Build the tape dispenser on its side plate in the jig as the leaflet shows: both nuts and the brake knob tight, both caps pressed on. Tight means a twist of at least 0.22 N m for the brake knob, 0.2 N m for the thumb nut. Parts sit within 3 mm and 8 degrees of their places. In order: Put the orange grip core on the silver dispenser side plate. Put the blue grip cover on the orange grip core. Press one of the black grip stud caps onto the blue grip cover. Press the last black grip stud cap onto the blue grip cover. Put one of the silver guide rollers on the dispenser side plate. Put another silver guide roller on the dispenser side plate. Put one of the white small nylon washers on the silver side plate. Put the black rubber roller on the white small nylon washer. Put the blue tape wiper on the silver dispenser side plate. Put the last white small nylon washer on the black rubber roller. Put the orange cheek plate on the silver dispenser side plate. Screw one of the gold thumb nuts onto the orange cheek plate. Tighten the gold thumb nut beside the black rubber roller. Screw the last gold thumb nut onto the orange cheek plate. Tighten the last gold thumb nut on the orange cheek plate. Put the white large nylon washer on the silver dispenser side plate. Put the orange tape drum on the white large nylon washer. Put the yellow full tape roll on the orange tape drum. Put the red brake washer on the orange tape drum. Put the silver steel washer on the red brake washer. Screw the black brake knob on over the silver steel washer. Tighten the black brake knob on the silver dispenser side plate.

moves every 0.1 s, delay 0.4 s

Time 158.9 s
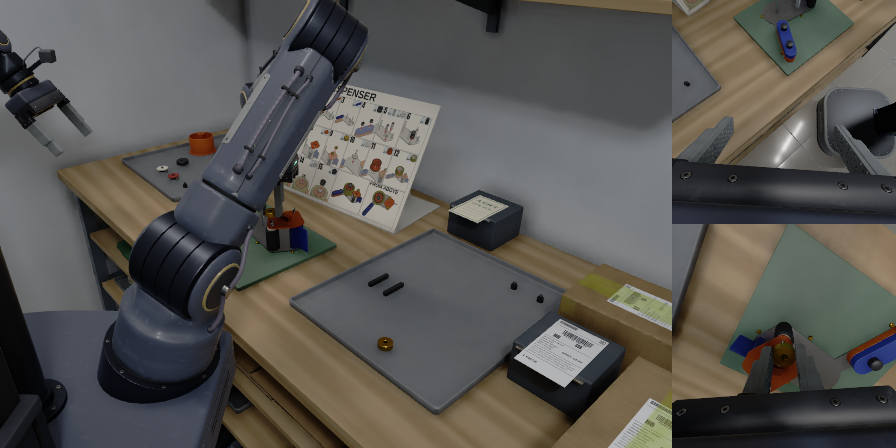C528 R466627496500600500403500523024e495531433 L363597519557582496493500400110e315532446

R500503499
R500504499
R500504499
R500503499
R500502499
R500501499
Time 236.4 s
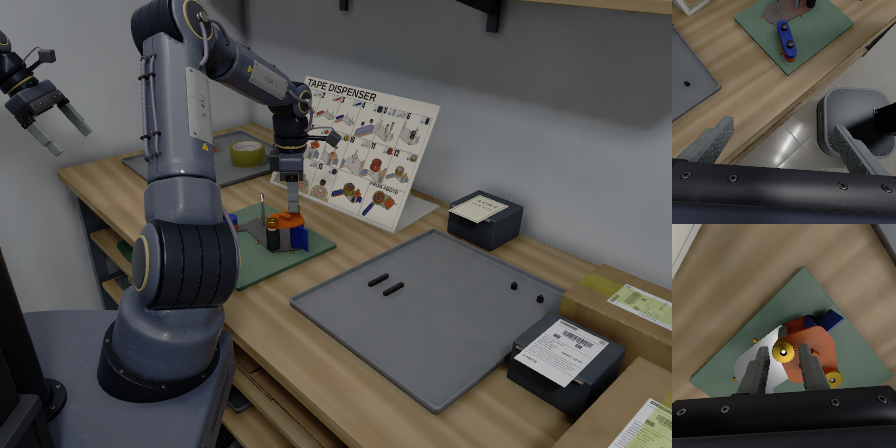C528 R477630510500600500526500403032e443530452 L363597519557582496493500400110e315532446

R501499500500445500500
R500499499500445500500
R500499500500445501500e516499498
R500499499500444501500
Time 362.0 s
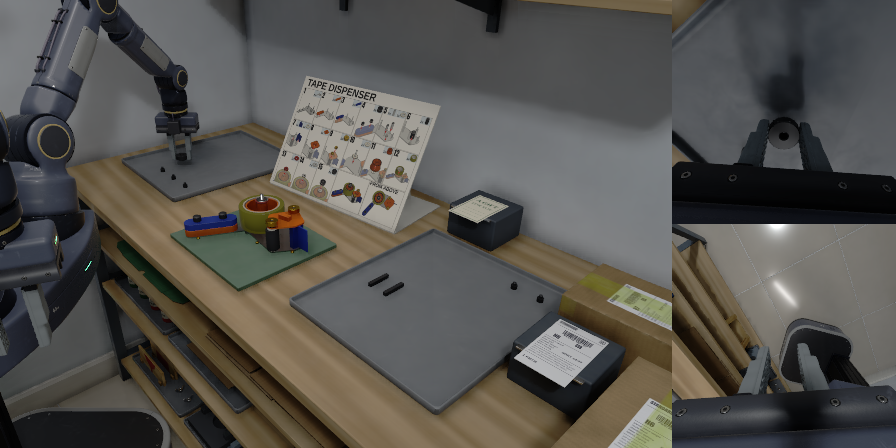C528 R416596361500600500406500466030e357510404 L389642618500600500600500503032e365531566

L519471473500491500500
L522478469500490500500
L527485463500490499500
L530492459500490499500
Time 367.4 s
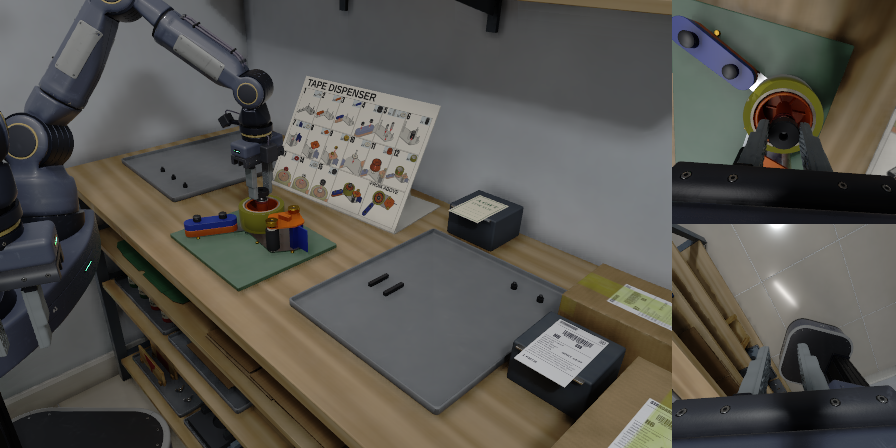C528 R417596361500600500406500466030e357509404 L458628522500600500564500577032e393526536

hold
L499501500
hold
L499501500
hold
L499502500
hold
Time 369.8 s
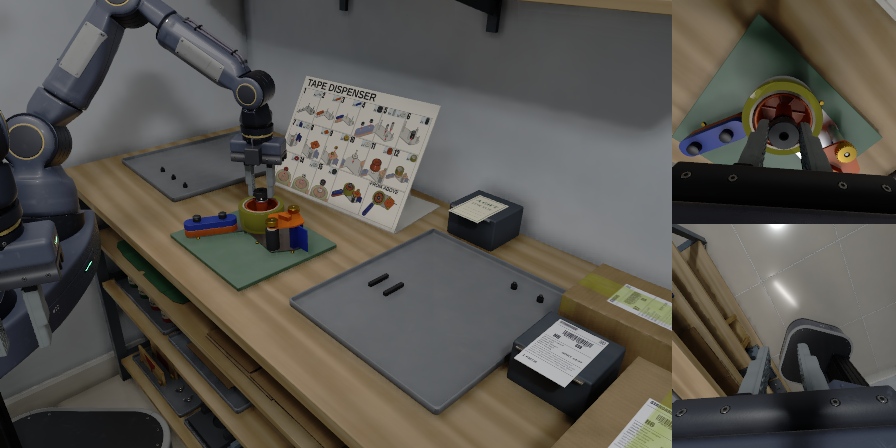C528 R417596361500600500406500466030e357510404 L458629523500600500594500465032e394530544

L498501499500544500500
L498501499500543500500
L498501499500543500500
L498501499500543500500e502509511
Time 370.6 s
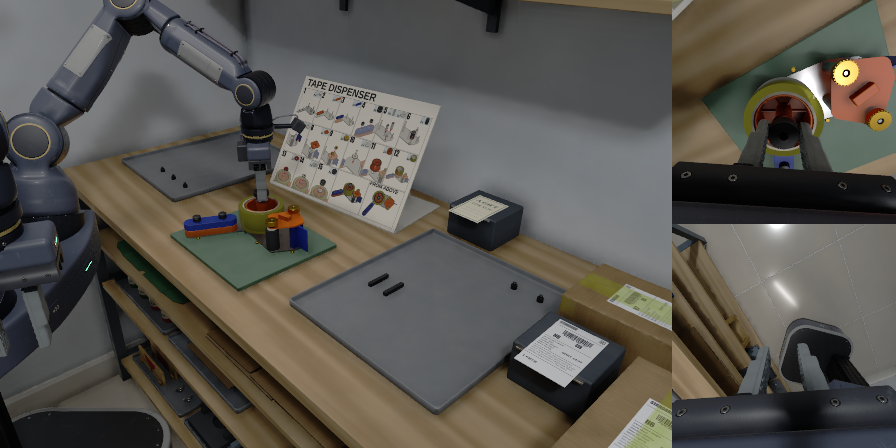C528 R416596361500600500406500466030e357510404 L458629522500600500491500400032e394535551

L498501500500544500500
L498501500500543500500e501509510
L497501500500542500500e501510511
L497501501500544500500
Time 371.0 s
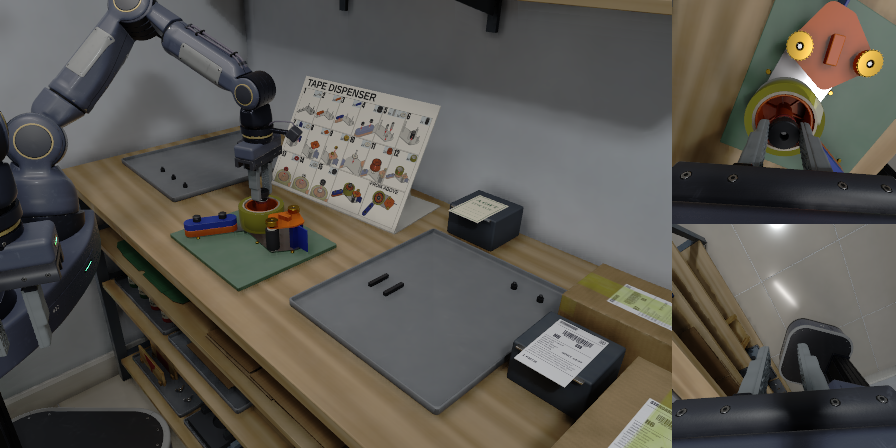C528 R416596361500600500406500466030e357510404 L458629522500600500441500419032e395538555

L498501501500544500500
L498501501500544500500
L498501501500544500500
L498501501500544500500e502511509
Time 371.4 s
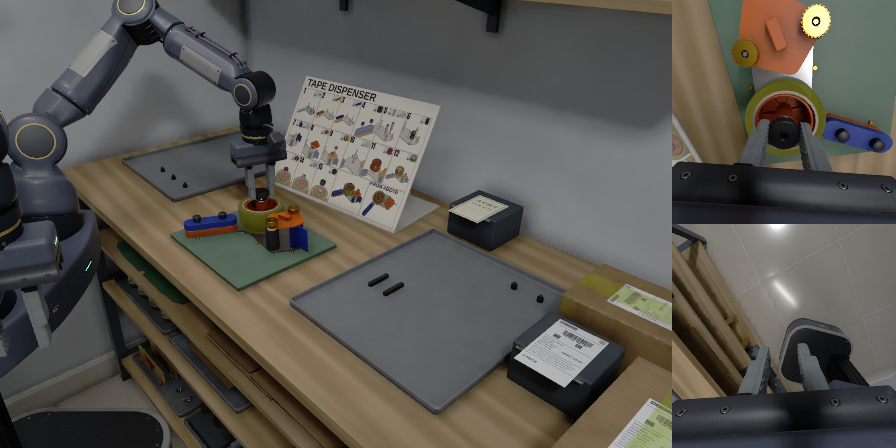C528 R417596361500600500406500466030e357509404 L458629522500600500403500476032e395541558

L498501501500543500500e502512509
L499501501500542500500e502511508
L499501501500543500500e502511507
L499501500500544500500e503511508
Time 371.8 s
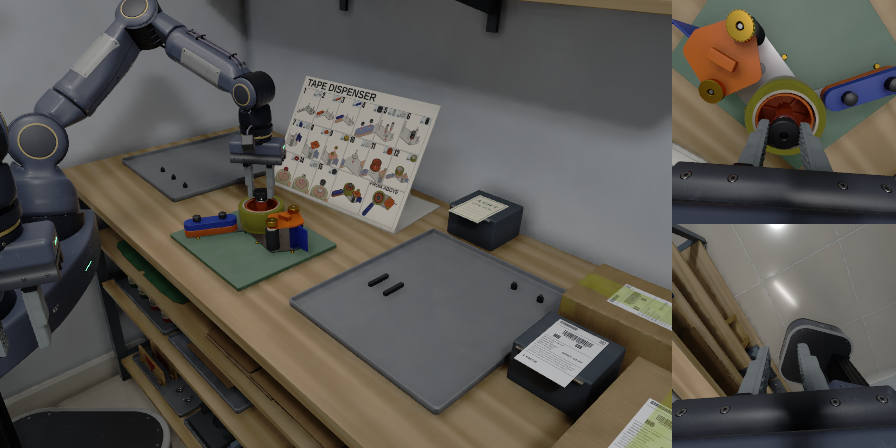C528 R416596361500600500406500466030e357509404 L458629522500600500405500530032e395544561

L499501500500544500500e502511507
L499501500500541500500e502511507
L499501500500535500500
L499501500500525500500
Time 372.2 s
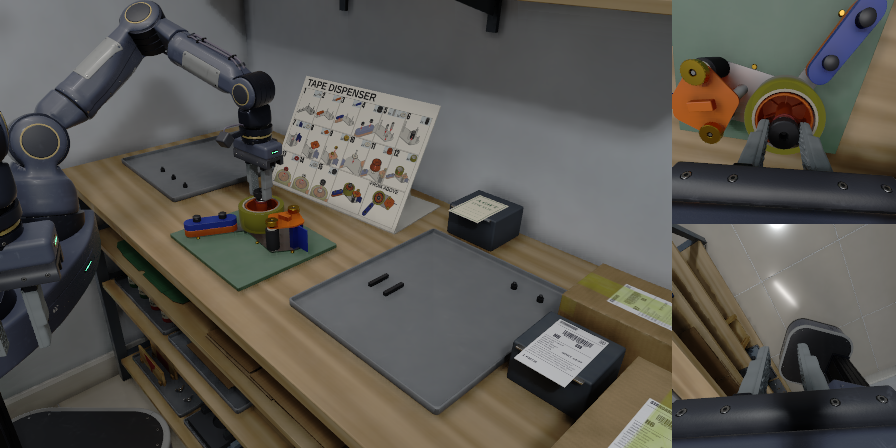C528 R416596361500600500406500466030e357510404 L458629522500600500446500584032e395548565

L499501500500514500500
hold
hold
L499501499500500500515
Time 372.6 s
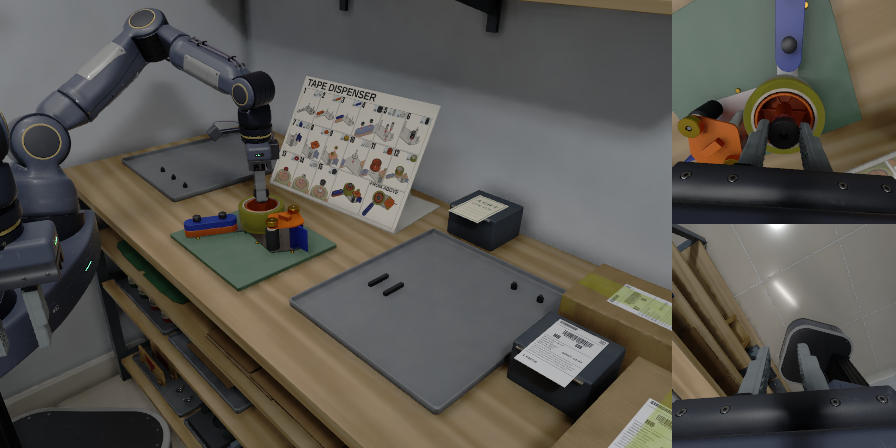C528 R417596361500600500406500466030e357510404 L458629522500600500488500599032e396551567

hold
hold
hold
hold
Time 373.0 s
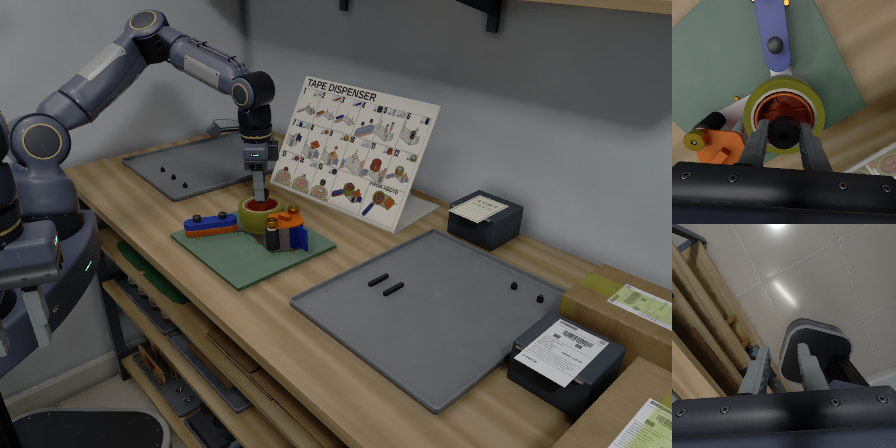C528 R416596361500600500406500466030e357510404 L458629522500600500496500600032e396552567

L499498500500496500500
L499498500500489500500
L500498500500475500500
L500499500500462500500
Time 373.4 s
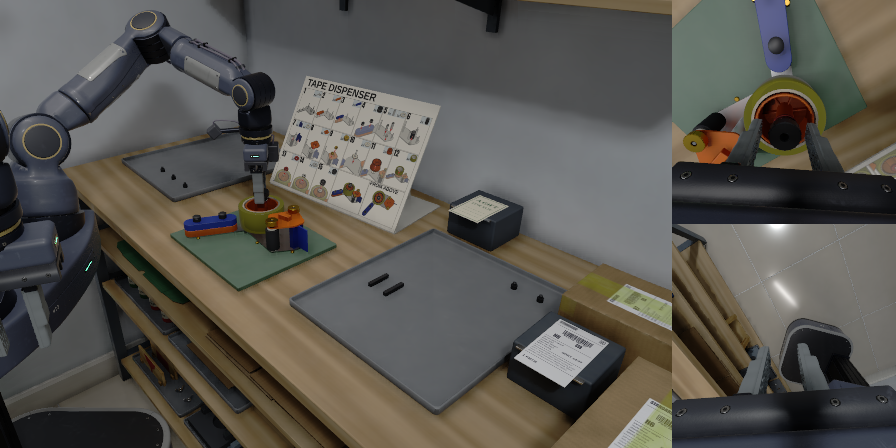C528 R416596361500600500406500466030e357510404 L457629522500600500496500600047e396552567

L500499500500453500500e499491493
L500499500501447500500e499491493
L499499500500445500500e500490492
L499499500500443500500e499488491
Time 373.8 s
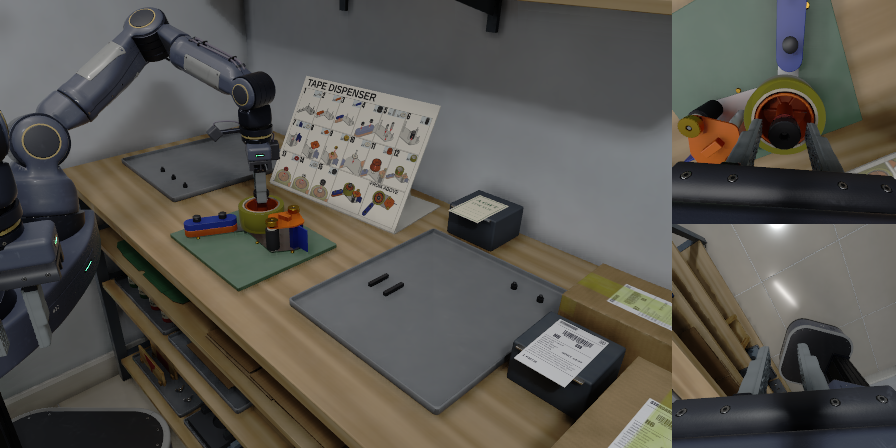C528 R417596361500600500406500466030e357510404 L458629522500600500456500590047e396549565

L499499500500444500500e499489490
L499499500500445500500e499490490
L499499500501444500500e499490490
L499499500500443500500
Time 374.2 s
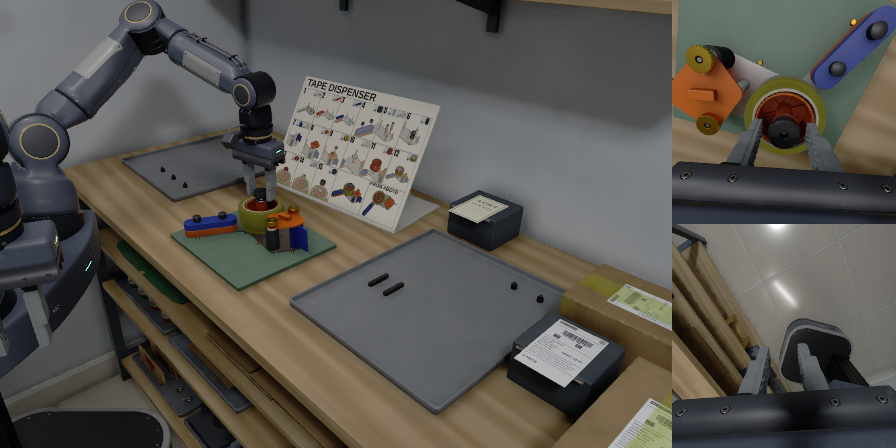C528 R417596361500600500406500466030e357509404 L458629522500600500408500540047e395545562

L499500500500444500500
L499499500500444500500
L499499500500445500500
L499499500500444500500e500493491
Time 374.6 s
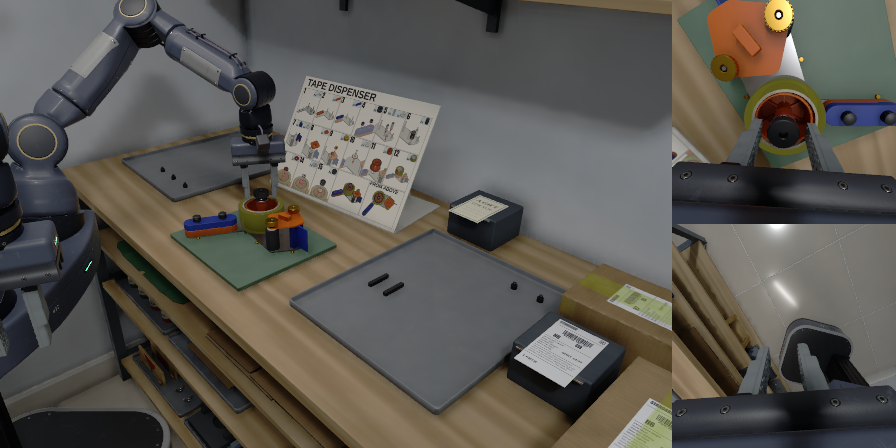C528 R416596361500600500406500466030e357510404 L458629522500600500408500462047e395540558

L499500500500444500500e501494491
L499499500500444500500e500493490
L499499500500445500500e500492489
L499499500500444500500e500493489
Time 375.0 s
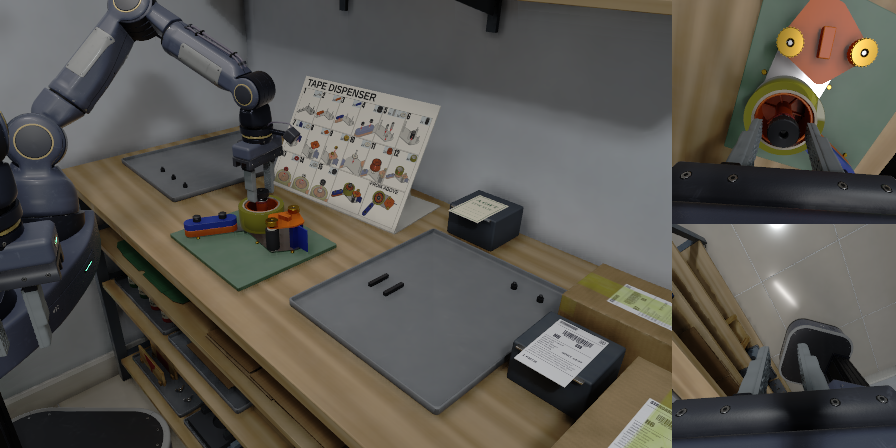C528 R416596361500600500406500466030e357510404 L458629522500600500463500407047e394536553

L499499500500444500500e501493489
L500499500500443500500e500494489
L499499500500443500500e500494488
L499499499500444500500e500494488
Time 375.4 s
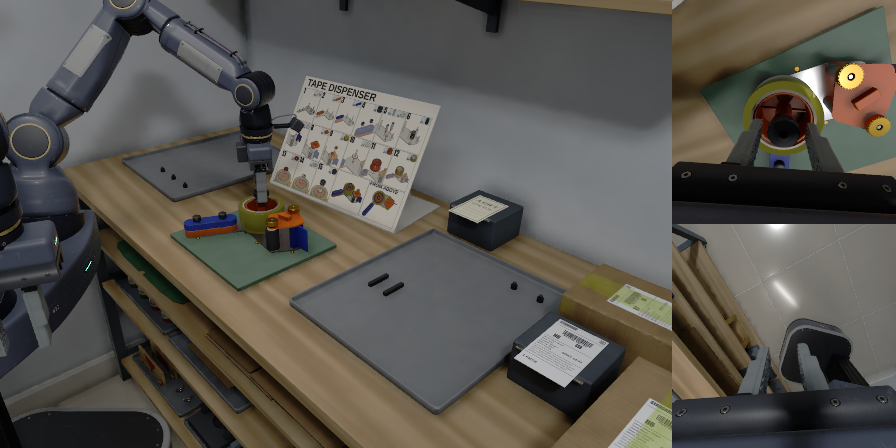C528 R416596361500600500406500466030e357510404 L458629522500600500550500413047e394533549

L499499499500445500500e501494488
L500499500500444500500e501494488
L500499501500444500500e501495488
L500499500500444500500e500495488
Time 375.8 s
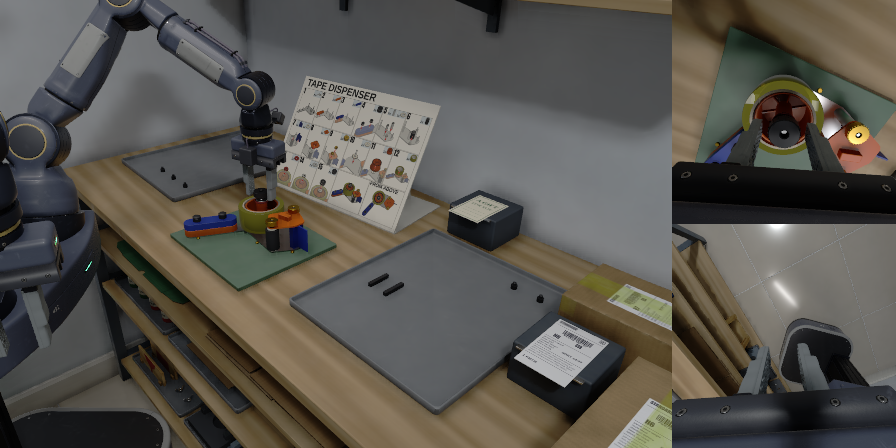C528 R416596361500600500406500466030e357510404 L458629522500600500594500467047e394530544

L499500500501448500500e501496489
L499500500501456500500
L498500501500468500500
L499500501500482499500
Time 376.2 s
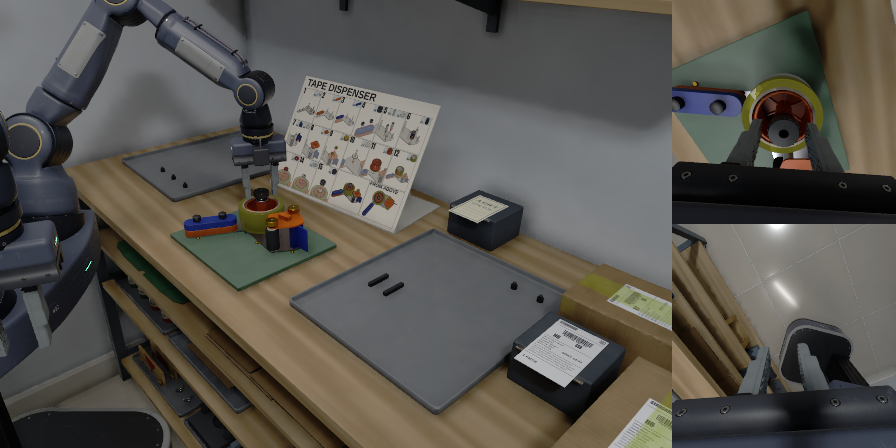C528 R416596361500600500406500466030e357510404 L458629522500600499589500546047e394528539

L499499500500492499500
L499499500500498500479
hold
hold
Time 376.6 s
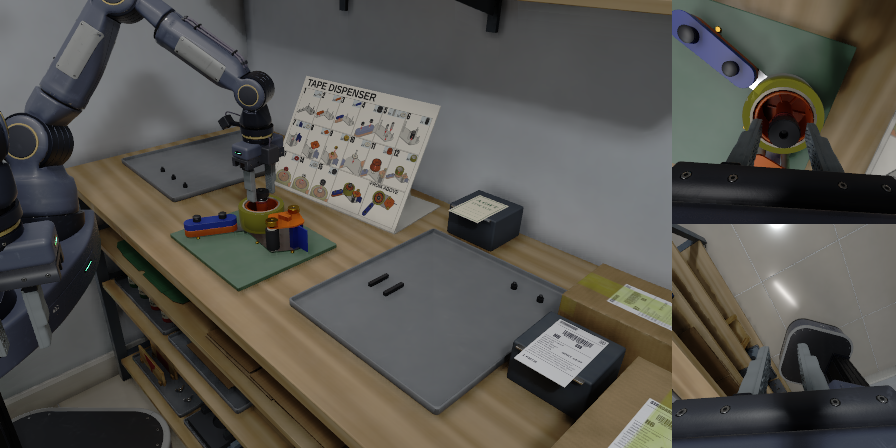C528 R416596361500600500406500466030e357510404 L458629522500600500556500583047e394527536

hold
hold
hold
L499499500500500500493
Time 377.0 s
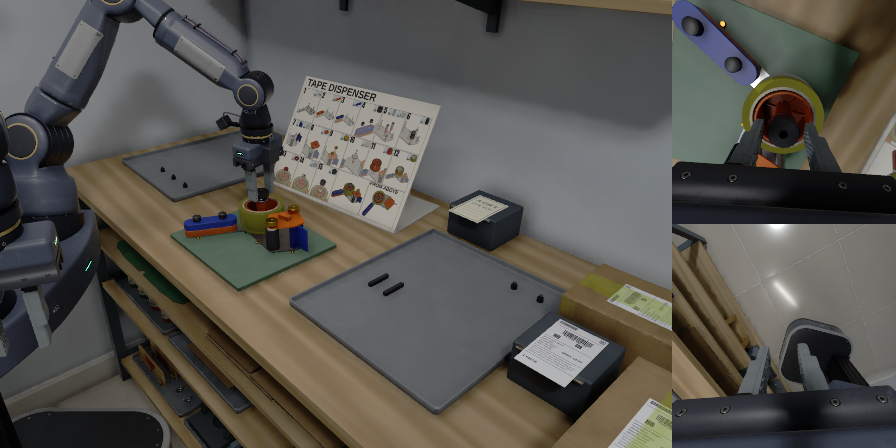C528 R416596361500600500406500466030e357510404 L458629522500600500556500583033e394527535

L499499500500500500504
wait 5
L499499500500509500500
L499499500500519500500
L499499500500530500500
L498499500500538500500
L498499500500543500500
L498499500500543500500
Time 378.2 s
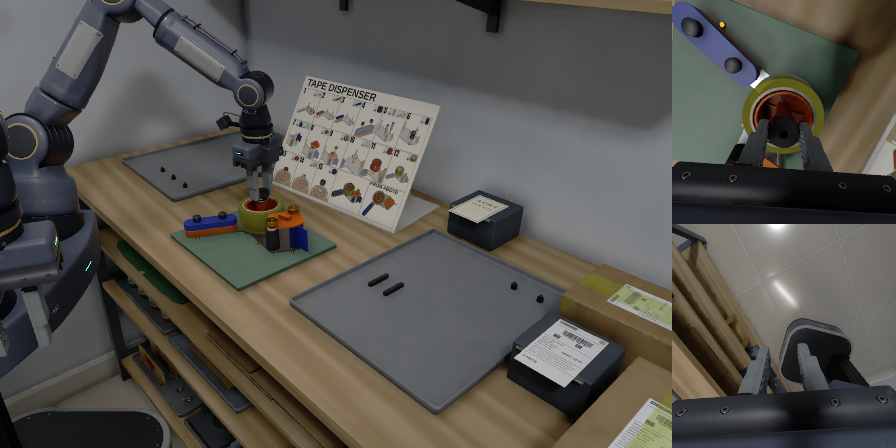C528 R417596361500600500406500466030e357510404 L458629522500600500563500578033e394527536

L498499500500543500500e500506512
L498499500500544500500
L498499500500544500500
L498499500500543500500
